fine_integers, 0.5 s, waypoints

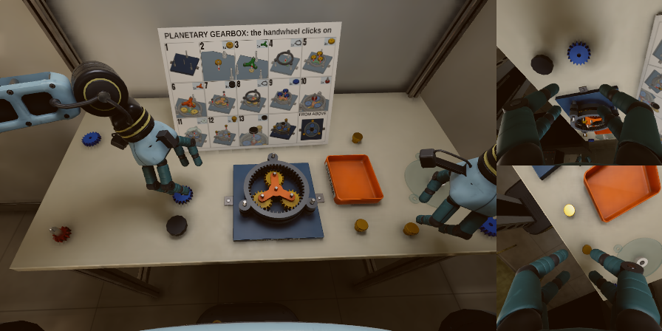R 291 -341 134, 0 1 -100, 87 -49 0, 30, tips 18 -23 131, 19 23 132, -19 22 131, -19 -22 131. L 397 128 107, -10 -36 -93, 96 -27 0, 56, tips 18 36 131, 19 -36 131, -19 -36 131, -19 36 131. Base. Head -1 56. Camera 124 -2 538, 56 -1 -83, -2 -100 0
29148,-34138,13367,-27029,-15864,-97,2994,1849,-2296,13122,1857,2318,13153,-1857,2216,13090,-1857,-2225,13088,39687,12774,10710,22914,17358,-4431,5558,1828,3579,13066,1857,-3599,13058,-1857,-3570,13064,-1857,3578,13062,0,0,0,-223,9697

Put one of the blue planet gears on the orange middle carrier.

29169,-34157,13353,-27025,-15863,-96,2971,1849,-2300,13119,1857,2284,13146,-1857,2251,13098,-1857,-2260,13096,40159,13931,9061,21108,19206,-4094,5614,1830,3600,13067,1857,-3640,13060,-1857,-3606,13066,-1857,3614,13064,7,9,-3,-217,9695
